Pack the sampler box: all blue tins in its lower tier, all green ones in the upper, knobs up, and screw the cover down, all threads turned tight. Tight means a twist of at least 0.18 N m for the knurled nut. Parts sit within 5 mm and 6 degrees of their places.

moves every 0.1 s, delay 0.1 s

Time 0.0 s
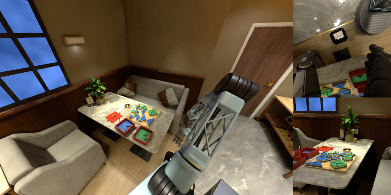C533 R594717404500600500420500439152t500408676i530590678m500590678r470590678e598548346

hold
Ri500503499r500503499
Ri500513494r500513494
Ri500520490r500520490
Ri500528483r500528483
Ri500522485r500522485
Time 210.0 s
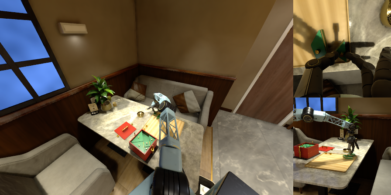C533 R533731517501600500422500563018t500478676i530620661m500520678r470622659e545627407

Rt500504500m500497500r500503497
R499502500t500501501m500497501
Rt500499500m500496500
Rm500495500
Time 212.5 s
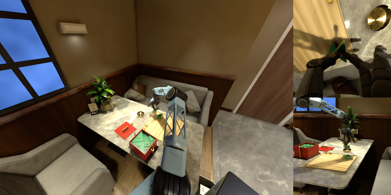C533 R529706503501600501438500578008t500482675i530605672m500513678r470607671e556592399

R483485444499522501500e504447475
R481485441499524500500e499448474
R481485439499526500500
R480483438499526501500
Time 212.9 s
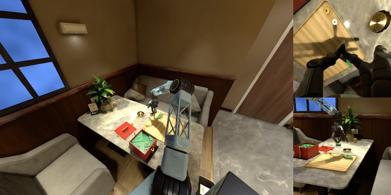C533 R522699478501600501469499595008t500482675i530606672m500513678r470607671e558569388

R480484438498526501500
R481485438498526501500
R482486438499526500500e481458468
R482485438499526500500
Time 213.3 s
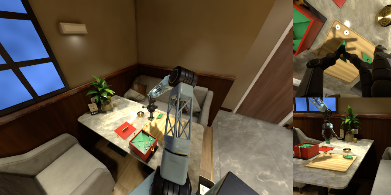C533 R514693452500600501507499600008t500482675i530606672m500513678r470607671e551548375

R481485439499526501500
R478486440499526501500
R479487439498526500500
R480488438498526500500
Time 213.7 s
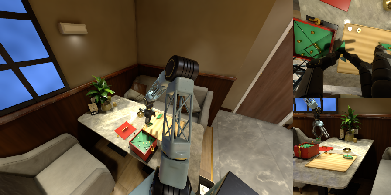C533 R507688427500600501543499590008t500482675i530606672m500513678r470607671e541532360

R482495441499524500500e479477468
R485509451499520500500e482489483
R489523465499514500500
R494530481499508501500
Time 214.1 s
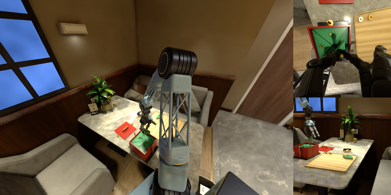C532 R500688405500600501569499572008t500482675i530606672m500513678r470607671e532522348

R498526491
R500516497499501500500
R500508500
R499503500
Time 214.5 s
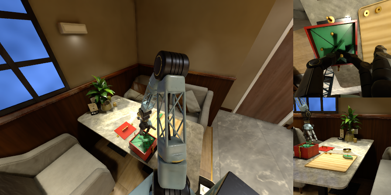C533 R499697401500600499573500568008t500482675i530606672m500513678r470607671e527526353

R500502500
hold
hold
hold
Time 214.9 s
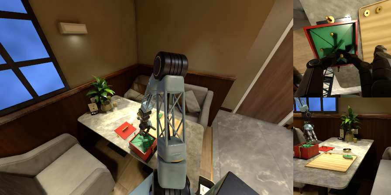C533 R500698401500600499573500568008t500482675i530606672m500513678r470607671e527526354

R500502501501499500500
R499505503
R499509502500499500500
R500511501
R501513500
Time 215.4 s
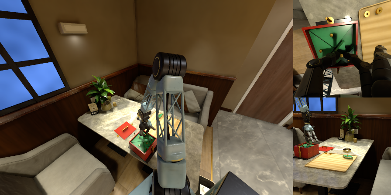C533 R499700402500600500572500569008t500482675i530606672m500513678r470607671e526528356

R500514500
R500515500
R500516501
R500516500
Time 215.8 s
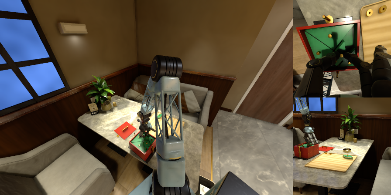C533 R499706402500600500572500569008t500482675i530606672m500513678r470607671e524531361

R500515500
R499512498
R498509497
R498506498
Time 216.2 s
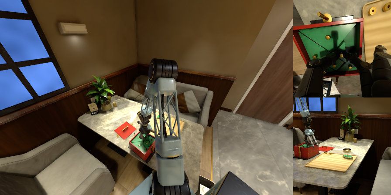C533 R499712402500600500572500569008t500482675i530606672m500513678r470607671e521535365

hold
R500501500
hold
hold
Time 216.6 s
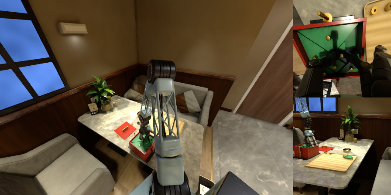C533 R499714401500600500572500569008t500482675i530606672m500513678r470607671e520536366

Rt500505498i500501499m500493497r500501500
Rt500499500i500501500m500499500
Ri500501500m500501500
Rt500499500r500500501
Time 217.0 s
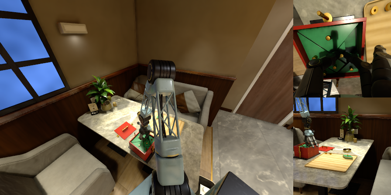C533 R499714402500600500572500569010t500481676i530605673m500514678r470607671e520536366

Rt500499500m500501500r500500501
Rt500498500r500499501
R500497500t500497500m500502500
R501493500t500497500m500502499
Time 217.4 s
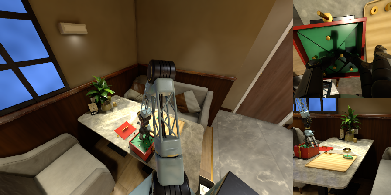C533 R499714401500600500572500569013t500479676i530605672m500515678r470607671e520536366

R501483501i500504497m500503500r500503498e512489489
R503473505i500508495m500503500r500510493
R508464517t500497500i500514490m500506500r500509494
R514464530t500498500i500512491m500505500r500508494
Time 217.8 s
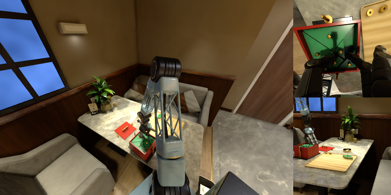C533 R500706403500600500572500569018t500477676i530607671m500518678r470612667e524532362

R521475544i500507494r500506495
R527489554i500509492
R529500560i500509493r500505496e527522524
R529504562r500505496e526526527
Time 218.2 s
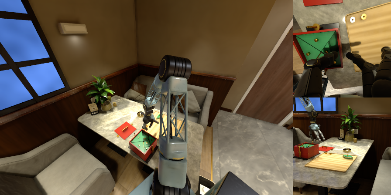C533 R508697422500600500572500569024t500475676i530619661m500523678r470617664e534531360

R530506560r500505496
R530507559r500505495
R529506558
R528504559r500504496e517531525
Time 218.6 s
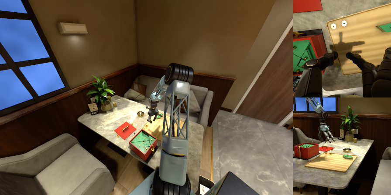C533 R521699447500600499572501569024t500475676i530624657m500523678r470621660e543542371

R527504559r500503497e517533525
R528505559r500503497
R528506559r500503497
R527506559r500503497
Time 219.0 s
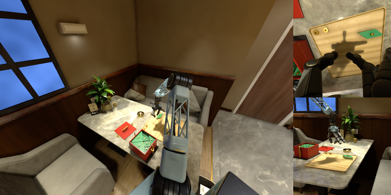C533 R532701471500600499572501569024t500475676i530624657m500523678r470620662e550556382

R527508559r500503497
R527512557r500503497e508552526
R524524549r500503497
R519536538r500503497
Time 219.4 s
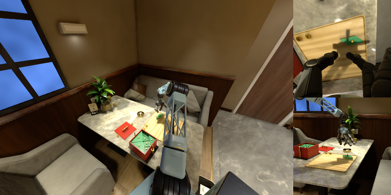C533 R543705495500600499572501569024t500475676i530624657m500523678r470617663e553576393

R511539523
R504533511r500505496
R501520503
R499510500r500505496
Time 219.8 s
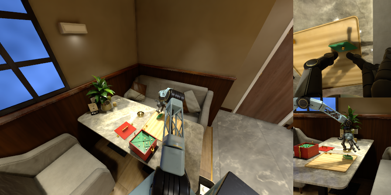C533 R547719503500600499572501569024t500475676i530624657m500523678r470617663e553596401

R499504500r500505496
Rr500504496
R500501500
Rr500504496
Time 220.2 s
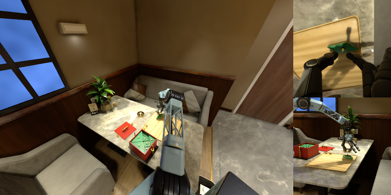C533 R547721504500600500572500569024t500475676i530624657m500523678r470621660e553597401

hold
hold
R501505501r500504496
R502511502t500503499i500499501m500495499r500503498
R502518502t500501500i500500499m500499500r500504497
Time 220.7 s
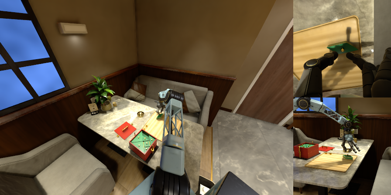C532 R548722504500600500572500569024t500475676i530624657m500523678r470621660e553598402

R502520501t500501500i500500499m500498500
R501517500t500505499i500498502m500494498r500499500
R500513500t500499500i500501499m500500501r500501499
R500507500t500503499i500498502m500495498r500501499
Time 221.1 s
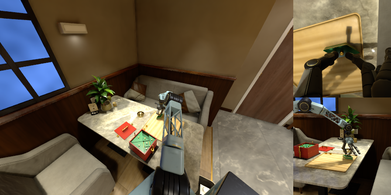C533 R548730504500600500572500569017t500478675i530624657m500518677r470621660e553604403

Rt500499501i500500499m500503501
Ri500505496r500504496
Ri500505496
R500500500t500501501i500505496m500500501r500503497
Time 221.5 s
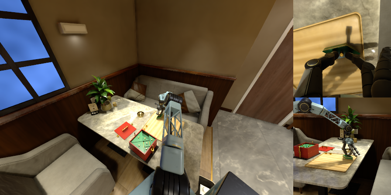C533 R548731504500600500572500569019t500478676i530621660m500519678r470622660e553605403

R500502500t500502499i500502498m500498499
R501504500t500505498i500498501m500493498r500501499
Rt500503500i500501499m500498500r500504496
Rt500504501m500498501r500504496
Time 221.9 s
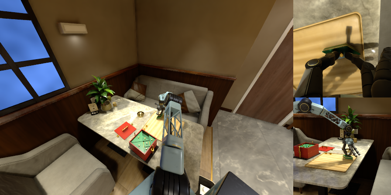C533 R548732505500600500572500569013t500480675i530620661m500516677r470620661e553605403

R500502500t500498501m500498501
Rm500496500
Rt500497500m500495500
Rt500502500m500499500
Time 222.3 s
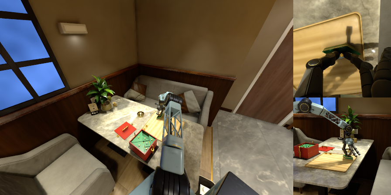C533 R549731505500600500572500569011t500480676i530622659m500515678r470620661e553605404

R500502500t500506498i500500499m500494497r500503498
R500501500t500510497i500496503m500489495r500498501
Rt500510496i500492506m500487494r500494505
R500500500i500493505r500492506
R500499500t500509497i500496503r500492506
